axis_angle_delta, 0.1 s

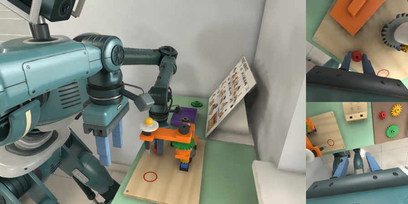R 299 -181 959, 0 -1 -100, 0 -100 1, 52. L 330 125 753, 0 0 -100, 49 -87 0, 31. Base. Camera 483 -530 1253, -23 88 -42, 97 25 0

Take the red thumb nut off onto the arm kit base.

right position: 0.0 0.0 0.0
left position: 0.1 0.0 -0.6; rotation: -0.21 -0.35 0.91 0.1; gripper: 4.6
base: 0.0 0.0 0.0
